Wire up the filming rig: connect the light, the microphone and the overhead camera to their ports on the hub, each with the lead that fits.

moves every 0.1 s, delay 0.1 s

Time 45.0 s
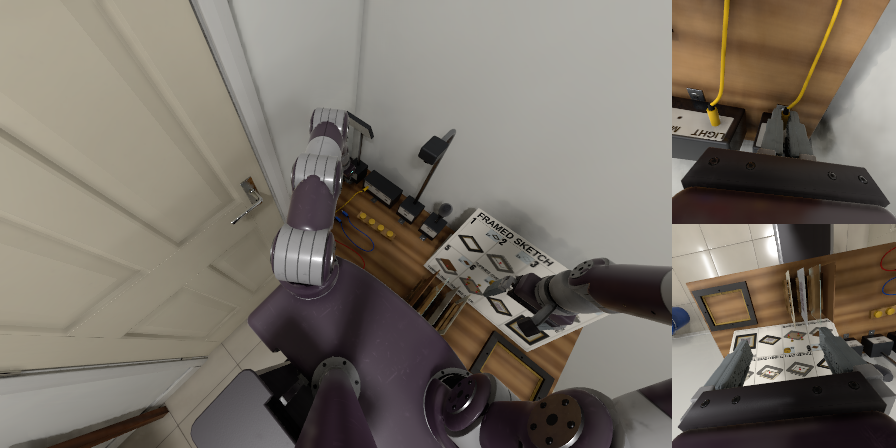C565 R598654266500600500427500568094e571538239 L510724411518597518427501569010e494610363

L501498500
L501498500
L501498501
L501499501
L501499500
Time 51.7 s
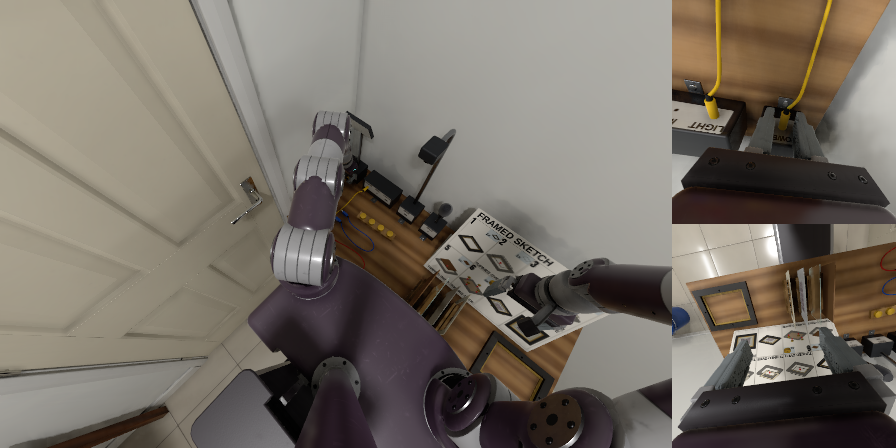C565 R598654266500600500427500568094e571538239 L512723414519597518428501570028e495610363

L496484495
L497481496
L498484497499499501500
L499489497
L500494498500500500500
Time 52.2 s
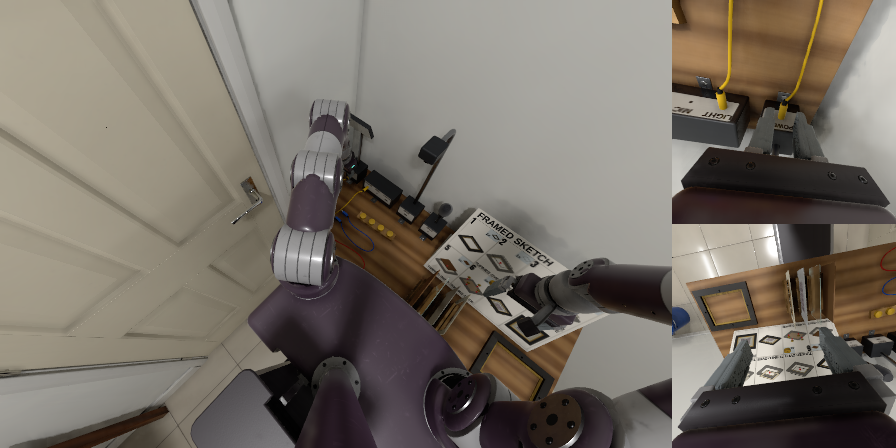C565 R598654266500600500427500568094e571538239 L511715412518597518427500569028e494602362

hold
hold
L498497496500498500500
L496496493500496500500
L494496491501493500500
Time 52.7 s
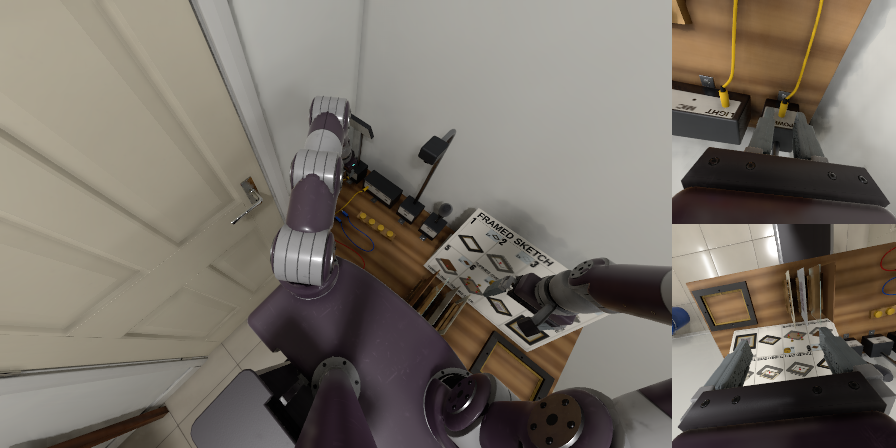C565 R598654266500600500427500568094e571538239 L510714412518597518427501568028e494601362

L493495489501490500500
L492493486501488499500
L490494484502486499500
L488495483502485500500
L488495482501485500500
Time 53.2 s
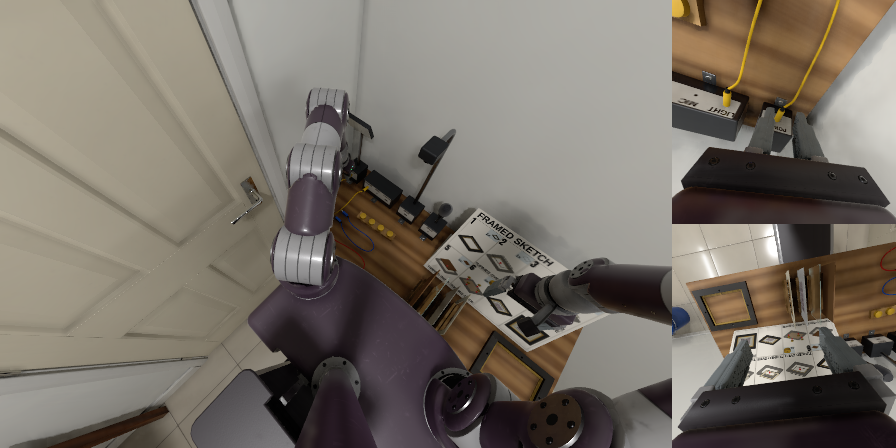C565 R598654266500600500427500568094e571538239 L505712405514596525413500549028e493594358

L488496481501485500500
L489497481501485500500
L489499481501484500500
L489500481501484499500
L489499482501485499500
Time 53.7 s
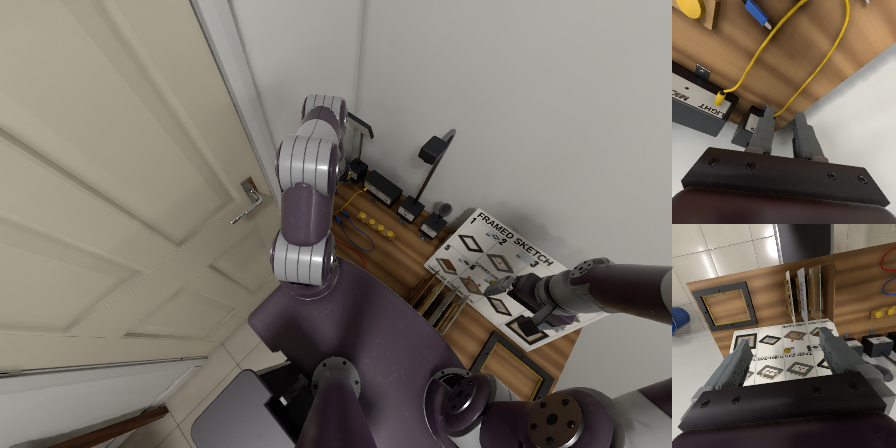C565 R598654266500600500427500568094e571538239 L499710397507595530403499524028e491593350

L489499483501485500500
L489500483501485501500
L489501483502485501500
L489501483502485501500
L489502483502485501500
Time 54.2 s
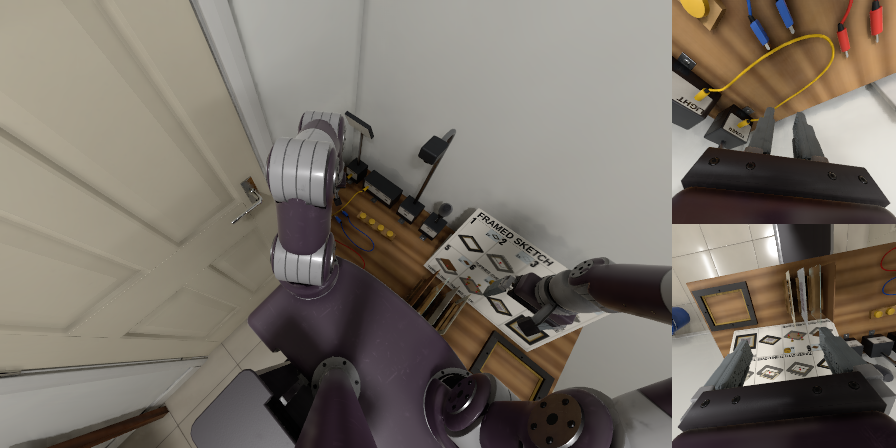C565 R598654266500600500427500568094e571538239 L493711389498594534400499494028e490594339

L489504483502485501500
L489505483501485501503
L489505484501485501500
L488506484502485501496
L488508484502485501500
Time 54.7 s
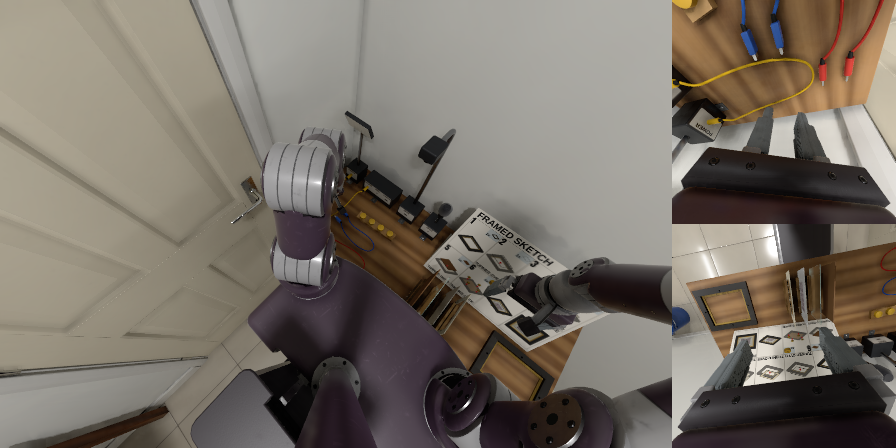C564 R598654266500600500427500568094e571538239 L487713379485593534407499463031e490597330

L488509484502485501500
L489509484502484501500
L490510483502485501500
L491509485502487501500
L492507487501489500503e502505506
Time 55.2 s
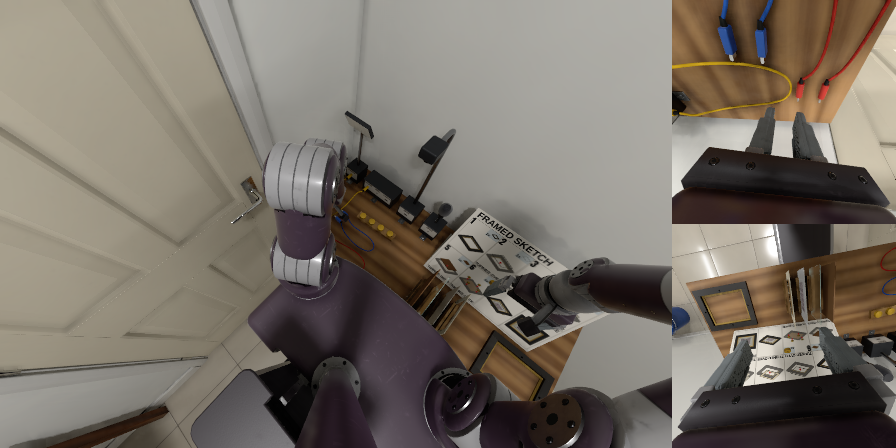C564 R598654266500600500427500568094e571538239 L481718371475591532420499439027e491601329

L494505491501492500500
L496504494501495500496
L498502496
hold
hold
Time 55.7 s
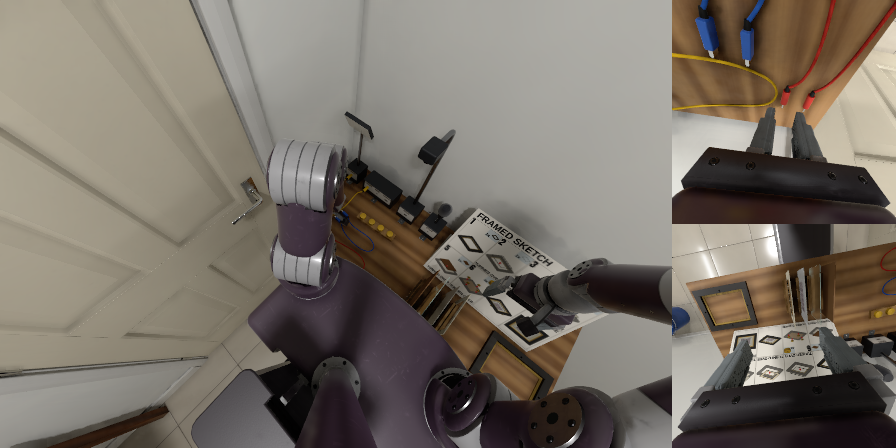C565 R598655266500600500427500568094e571539239 L478722367470591530429500429026e492603330

hold
hold
L500501500500499500503e502501505
L500504500500499501497
L499507500
L499509500500500500494e500508506
